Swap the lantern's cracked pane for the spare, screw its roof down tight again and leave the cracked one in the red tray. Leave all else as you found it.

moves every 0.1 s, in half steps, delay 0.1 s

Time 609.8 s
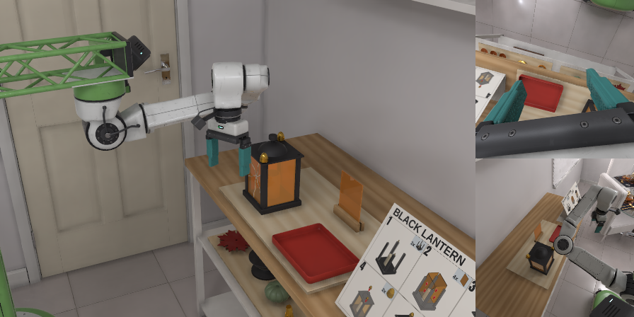C526 R493653556501600491424506565094e493634633

hold
R500494500
R500482500e500482500
R500466500e500466500
R500452500e500454500
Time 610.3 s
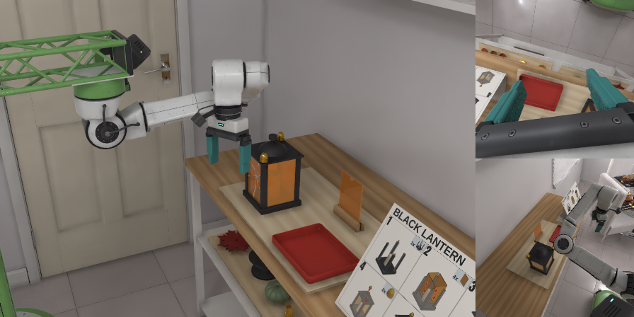C526 R493651556501600491424506565094e493633633

R500446500e500450498
R498448498e500450498
R498456500e500456498
R500460500e500462500
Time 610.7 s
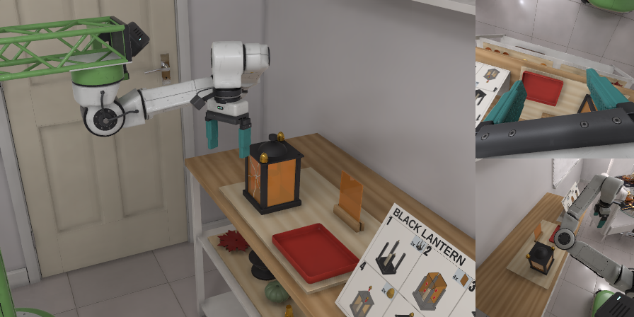C526 R493640556501600491424506565094e493623633

R500464500e500464500
R500468500e500466500
R500476500e500472502
hold
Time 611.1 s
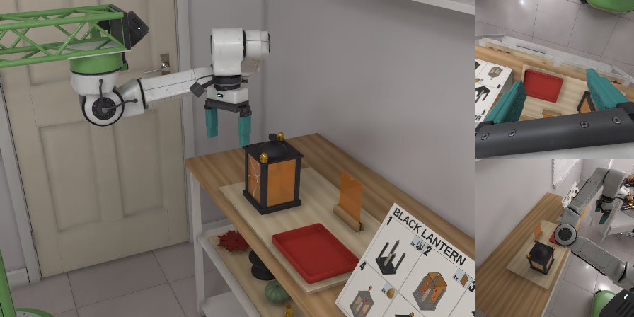C526 R493632556501600491424506565094e493613633

hold
hold
hold
hold
hold
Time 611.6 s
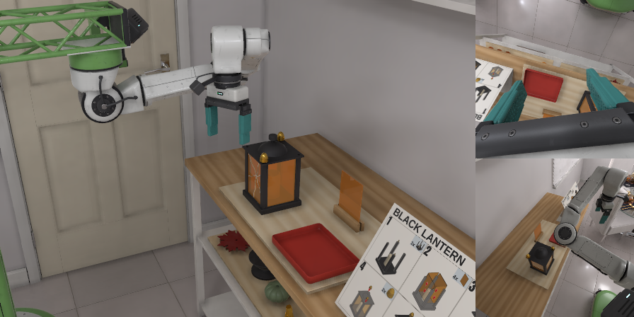C526 R493632556501600491424506565094e493613633

R500496500
R506494501498500498500
R512492500498500496500
R518490502495498495500
R525484503493498493500
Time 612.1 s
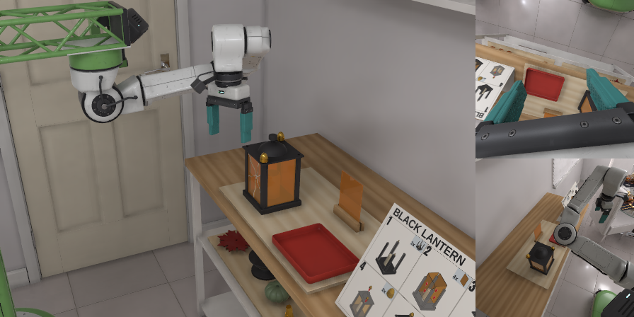C526 R495631556502599490424509565094e493612634

R531480506493498491500e499504508
R537476507493498491500e499506508
R541474509491498489500e497504510
R548470514490498487500e496504515
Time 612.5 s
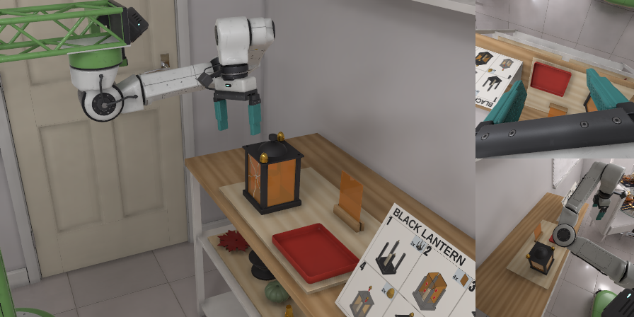C526 R502626557509598484424517563094e492613636

R555464517490496485500e496502515
R559460523490494483500e494502519
R565456532488494481500e493500521
R570452540489494479500e491502525
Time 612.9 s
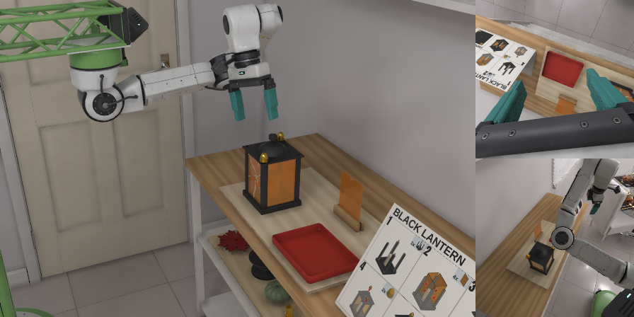C526 R513620561518596478425528560094e492613639

R575450549489492479500e493504521
R576446559489490477500e493506521
R578444571491488477500e488504530
R579444585493486477500e488502530
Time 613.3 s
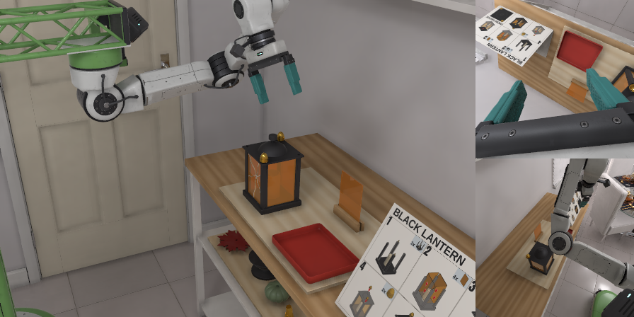C526 R530608573536589471428546551094e489614645

R579442599493484477500e486504532
R575444611495484478500e487506528
R570448626497482478500e486508530
R568454637497478480500e484506532
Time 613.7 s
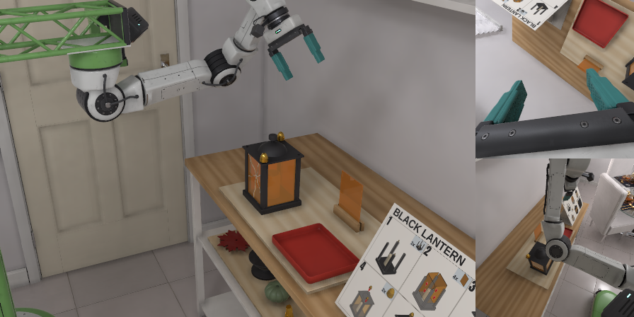C526 R545597592550582472430558542094e487615650

R561462646500476482500e485512528
R550470643502474484500e487514524
R541478634504472485500e492510517
R535484620504472487500e493516511
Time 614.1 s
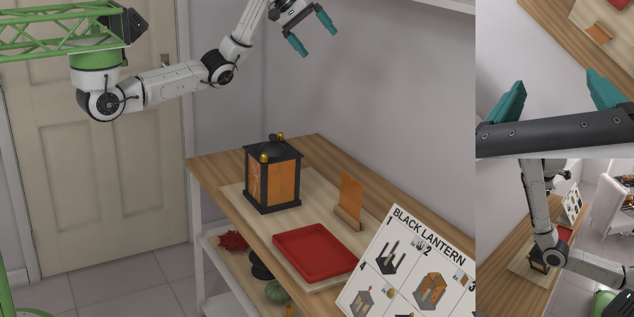C526 R558589622564574480432567530094e484617656

R529492601505470489500e502516500
R527496583505468491500e507514491
R522492564505466489500e512514482
R518494548505466489500e515518476
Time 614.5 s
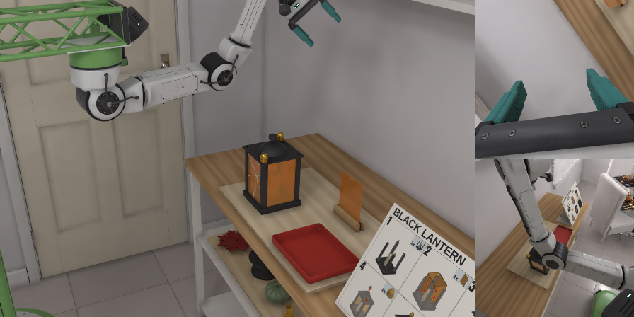C526 R564587644572569497432571518094e484620656

R516490532505464489500e520518465
R513486521502462488500e521520459
R508486513500460484500
R503482508498458482500e522522449
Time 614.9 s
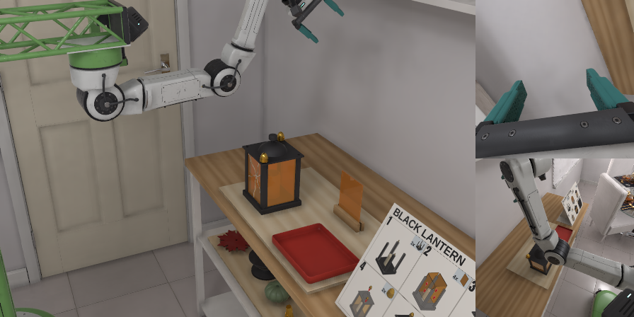C526 R568585653575563520436577500094e488624649

R497476504496458480500e526524434
R492478501493456479500e524524432
R485476510491456477500e520520435
R481474510489456475500e518516433
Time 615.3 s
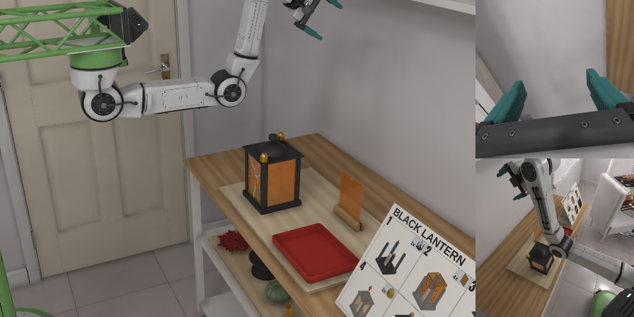C526 R567581655574553541452585478094e493629635

R482478516487456475500e515514430
R483480524485458474500e516506419
R488482530485460474500e513502412
R496490535485462476500e509494400
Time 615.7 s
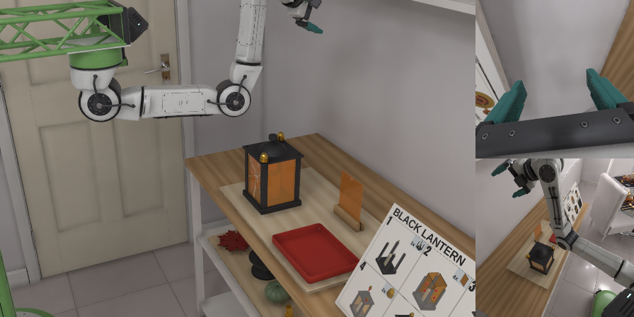C526 R564577660568545557477588458094e496630619

R506496533487466475500e505488395
R515502522487476475500e499482397
R523502509486484470500e493480400
R528498496483492458500e490482406
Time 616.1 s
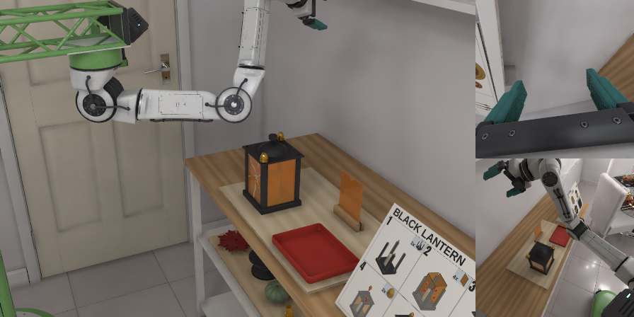C526 R566576666563541566503584446094e496627598

R529494488475500445500e485488413
R521484489465504432500e482486422
R509482495454504421500e481486428
R493484507447502414500e482492436
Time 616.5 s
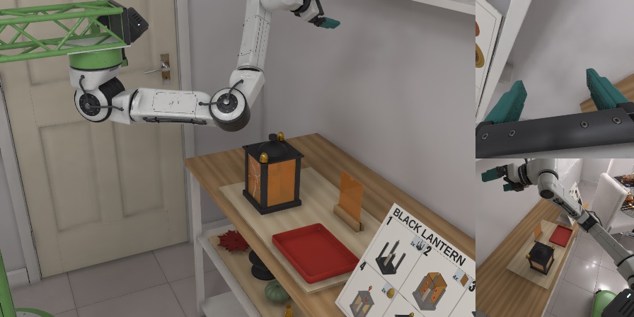C526 R571575665577524559535561429094e493623581

R474488519445498414500e481496444
R460496531445494418500e482498452
R446502535450490424500e482500454
R436506536455486429500e480498454
